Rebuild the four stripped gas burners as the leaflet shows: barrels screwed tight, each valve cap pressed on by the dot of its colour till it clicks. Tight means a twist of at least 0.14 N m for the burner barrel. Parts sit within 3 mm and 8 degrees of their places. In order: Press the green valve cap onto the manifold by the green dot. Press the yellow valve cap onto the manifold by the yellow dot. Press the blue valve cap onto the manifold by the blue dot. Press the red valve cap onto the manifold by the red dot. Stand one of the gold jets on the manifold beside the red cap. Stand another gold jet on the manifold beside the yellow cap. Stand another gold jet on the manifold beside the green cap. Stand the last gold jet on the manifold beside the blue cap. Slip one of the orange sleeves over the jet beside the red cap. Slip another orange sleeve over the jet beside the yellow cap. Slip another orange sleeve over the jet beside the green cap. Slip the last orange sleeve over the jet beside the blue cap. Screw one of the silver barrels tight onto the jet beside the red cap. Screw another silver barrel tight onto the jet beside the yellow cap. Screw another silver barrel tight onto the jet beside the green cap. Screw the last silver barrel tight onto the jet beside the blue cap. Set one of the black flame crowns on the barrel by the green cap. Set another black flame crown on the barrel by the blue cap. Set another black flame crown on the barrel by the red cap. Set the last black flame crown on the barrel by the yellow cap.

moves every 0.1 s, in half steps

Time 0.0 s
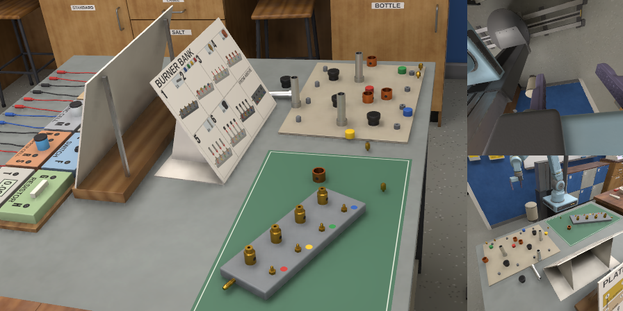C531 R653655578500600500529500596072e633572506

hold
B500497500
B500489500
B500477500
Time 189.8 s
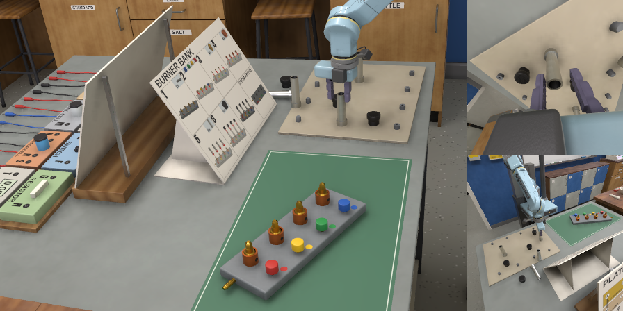C531 R551696627500600500415500553036e613594611

R500528500
R500522500
R500518500
R500510500
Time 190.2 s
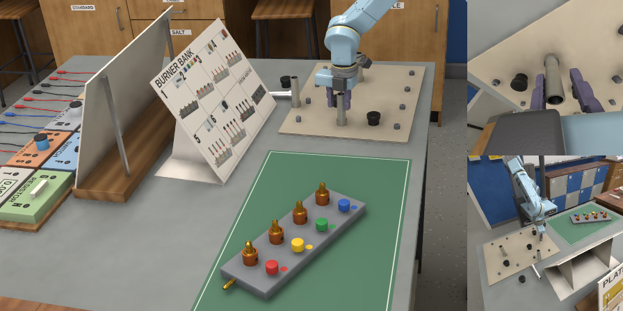C531 R551701627500600500415500553036e611596613

hold
hold
R500500500500500500476
hold
hold
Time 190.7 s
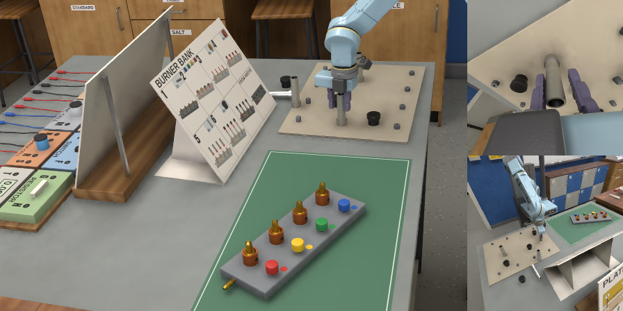C531 R551701627500600500415500553029e610597613

hold
hold
hold
hold
hold
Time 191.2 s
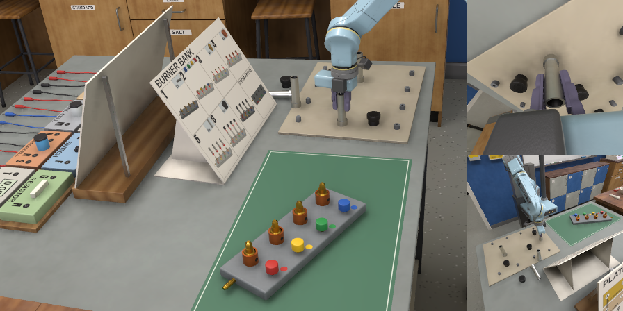C531 R551701627500600500415500553022e610597613

R500482500
R500464500
R499448502
R497440500
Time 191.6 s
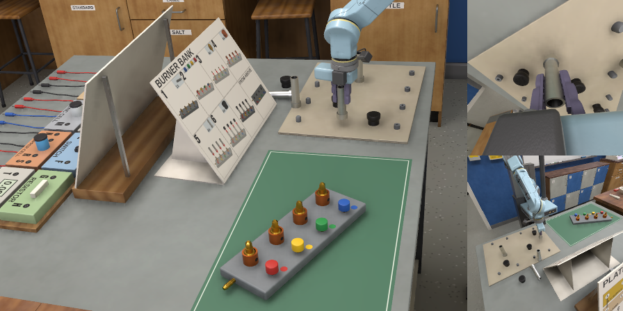C531 R551696627500600500415500553022e613594610

R491432489500498500500e521476478
R485432472500494500500
R476450451500482500500
R467470429500470500500
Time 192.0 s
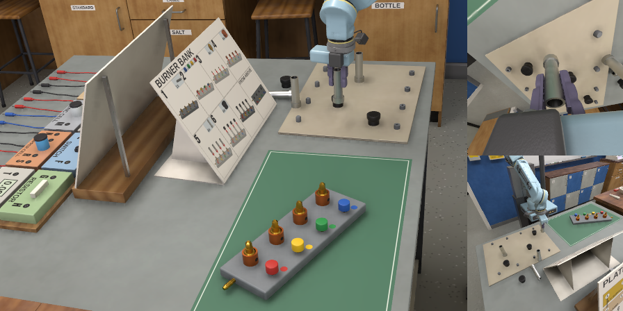C531 R547681621500600500412500547022e616588604

R459488416500464500500
R455496409500464500500
R454500403500464500500
R456500404500466500500
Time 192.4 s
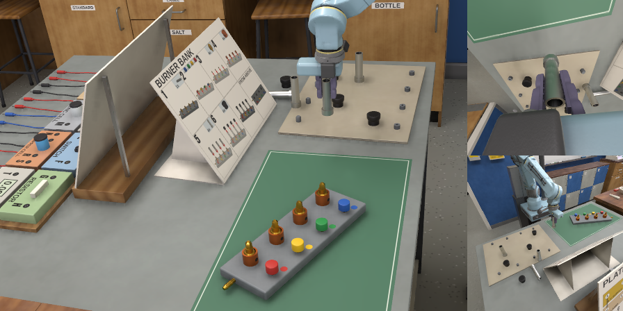C531 R538679602500600500402500522022e609588599

R456500407500466500500
R456500410500466500500
R456500410499466502500
R456502407497464500500e452520485
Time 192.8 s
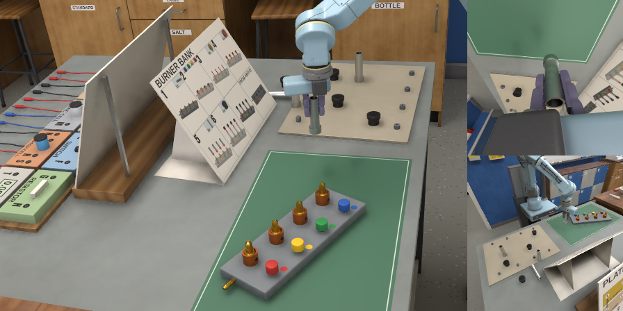C531 R530680584500600500400500499022e599590594

R456502404500464500500e447522482
R453502405500466500500
R453498405500466500500
R452498409500464500500
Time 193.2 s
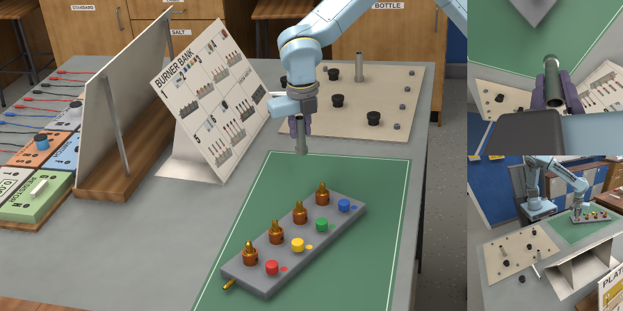C531 R518680560500600500405500469022e587595588

R452500409499464502500
R452498406499466502500
R453498407500466500500
R456498407500464500500
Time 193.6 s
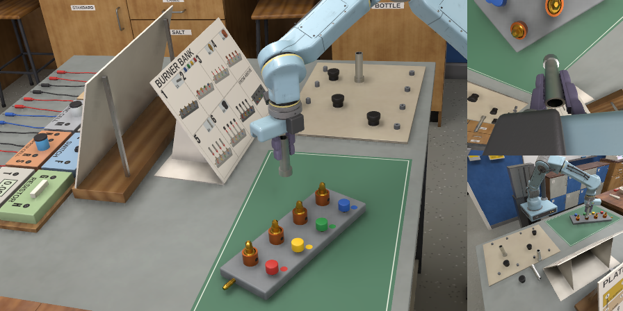C531 R508679540500600500417500445022e575601578

R456496410500464500500
R458494408500466500500e452540441
R456498407499466502500e454544437
R456500407499464502500e455546429
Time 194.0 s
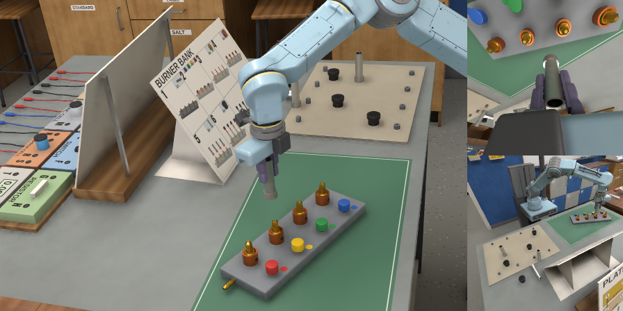C531 R499679522500600500432500427022e564610564

R457498412500466500500
R460496415500468500500
R467500429502472501500
R476502448500476503500
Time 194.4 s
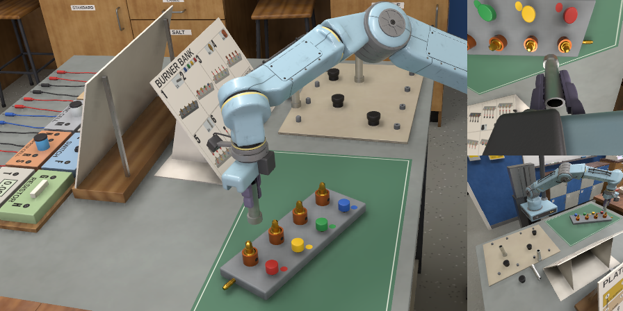C531 R490679502500600500454500411022e557620547

R479508458499482502500
R483512468500490500500
R491518481
R496518495
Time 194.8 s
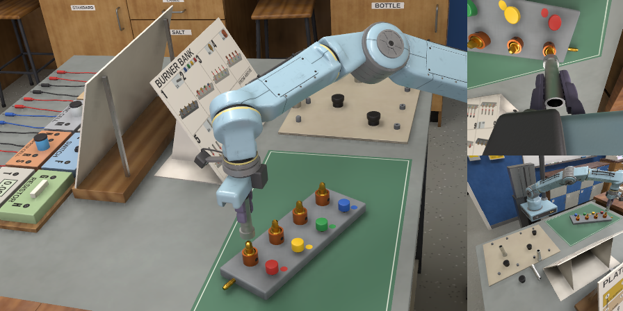C531 R486681495500600500463500407022e555626539

hold
R500502500
hold
hold
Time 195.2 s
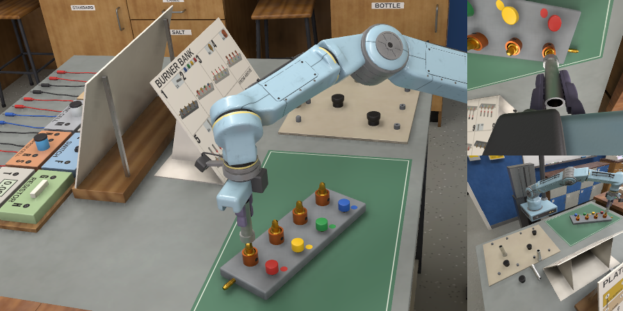C531 R486683495500600500463500407022e554626539

R500504500
R502508501
R502512501
R500510500
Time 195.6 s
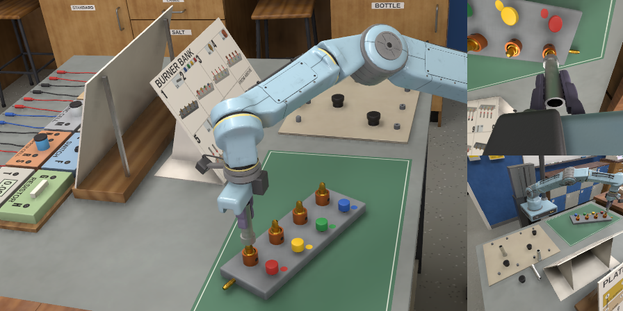C531 R486684495500600500462500407022e554627540

R498510499
R500510500
R500510500
R500508500
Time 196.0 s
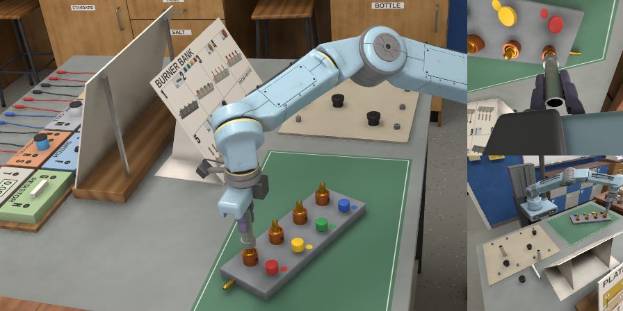C531 R486687495500600500463500407022e554627540

R500506500
hold
hold
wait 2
R500500503
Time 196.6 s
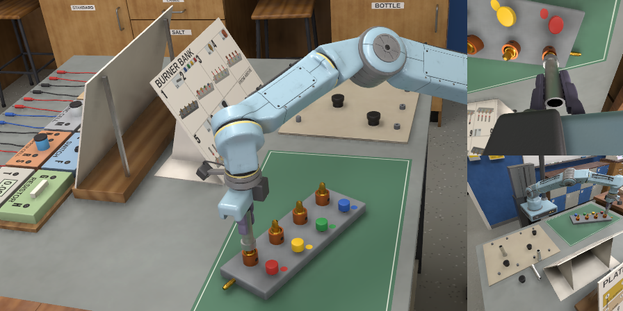C531 R486687495500600500463500407022e553628540

R500502503
R500504503
R500504500
R500504500
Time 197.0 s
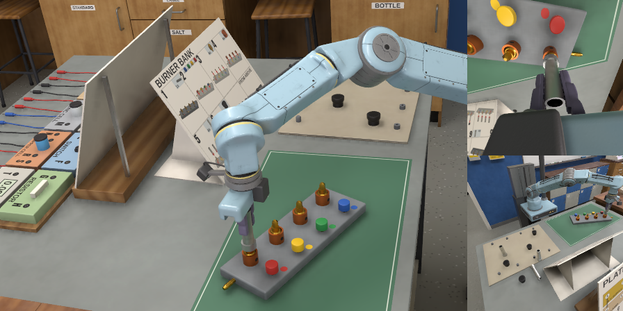C531 R486688495500600500463500407022e553628541

R500504500
R499504502
hold
hold
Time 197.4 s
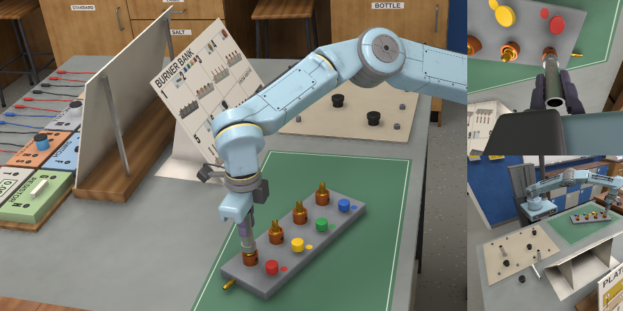C531 R486689495500600500463500407022e553628541

R502500501
R502502501
R502504501
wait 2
R502506501500516500500
R503506500500532500500
R503506500500538500500e499502504
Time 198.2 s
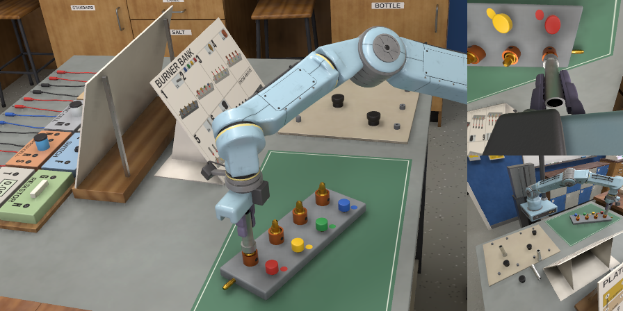C531 R487689495500600500449500414022e553628541

R504506498500538500500e499502504
R504506498500538500500e499500502
R504506498500538500500
R504504498500538500500
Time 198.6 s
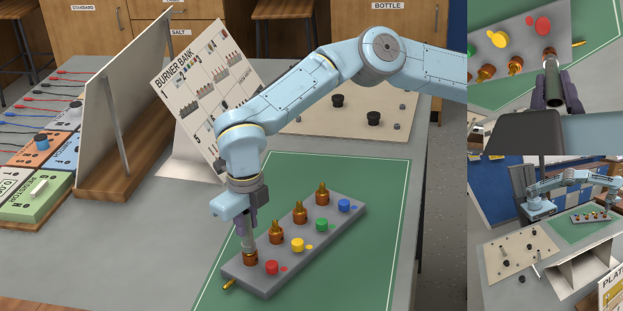C531 R487689495500600500429500429022e553628541

R502504497500538500500
R502504497500538500500
R502504497500538500500
R502504497500538500500
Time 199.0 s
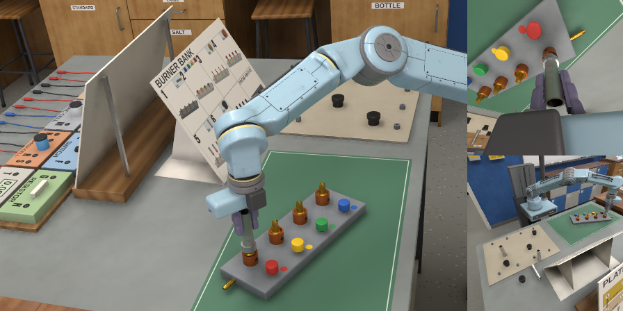C531 R487689494500600500411500455022e554627540

R502504497500538500500
R502504497500538500500
R502504497500540500500
R501504496500538500500
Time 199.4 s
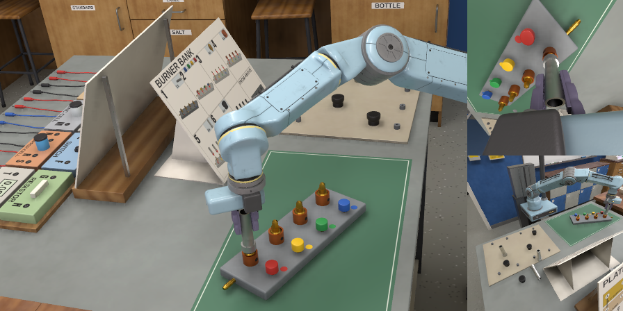C531 R488689493500600500402500482022e554626539

R501504496500538500500
R501504496500538500500
R500504497500538500500
R500504497500538500500
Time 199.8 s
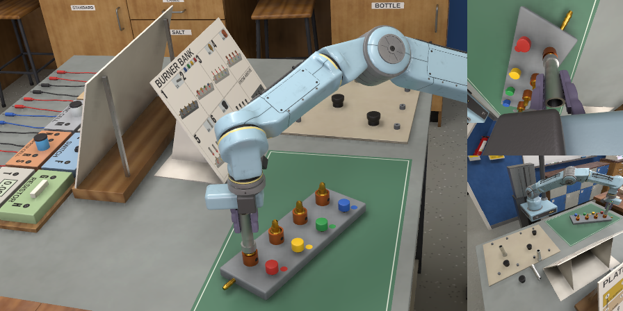C531 R488689492500600500400500507022e555626537

R500504497500538500500e497504500
R500504497500540500500
R498504499500536500500
R500504500500522500500
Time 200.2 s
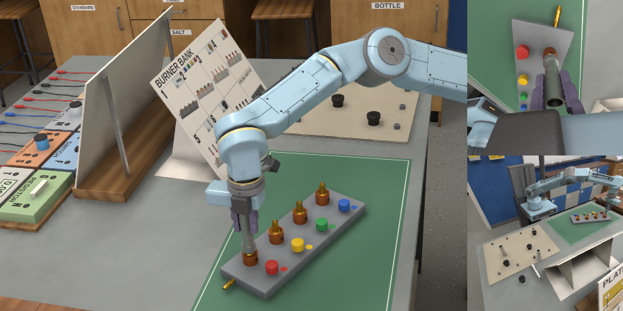C531 R487689492500600500407500536022e555626537

R500504500500510500500
hold
hold
R500504500500516500500
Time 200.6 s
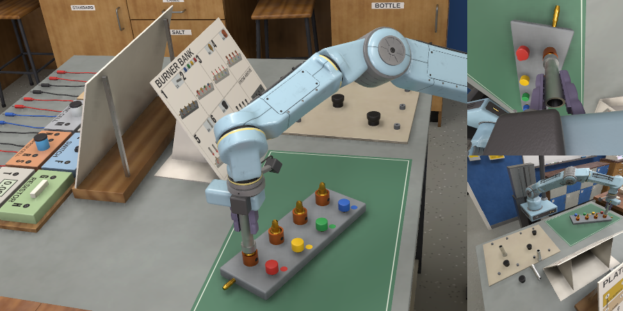C531 R487689491500600500408500539022e555626536

R498504499500532500500
R498504499500540500500
R498504499500540500500
R498504499500540500500
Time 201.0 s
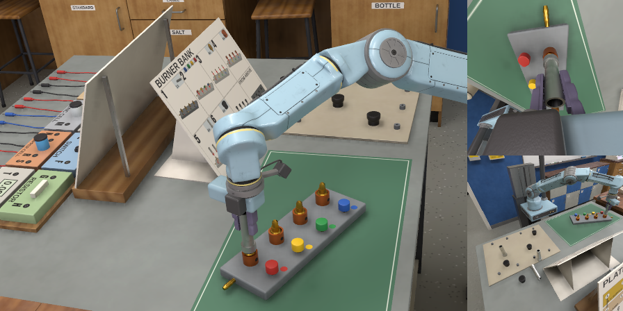C531 R487689491500600500423500563022e555626535

R498504499500540500500
R496504499500540500500
R496504499500540500500
R497504500500540500500
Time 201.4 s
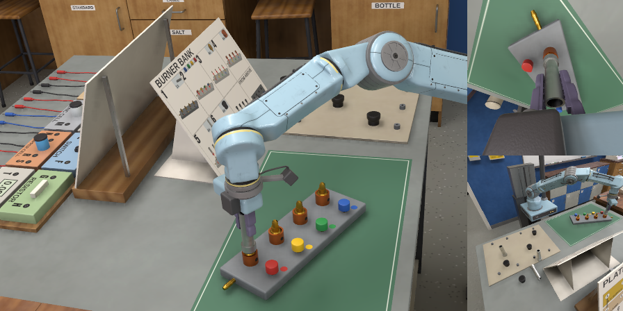C531 R486689490500600500445500583022e555627533

R497504500500540500500
R497504500500540500500
R497504500500540500500
R497504500500540500500
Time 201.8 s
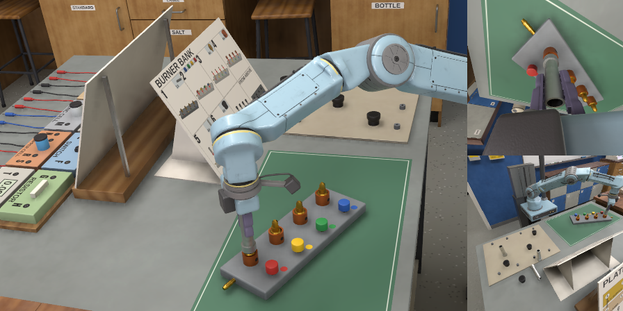C531 R486689490500600500471500596022e555627531

R497504500500540500500e497506500
R497504500500540500500
R496504502500540500500
R496504502500542500500
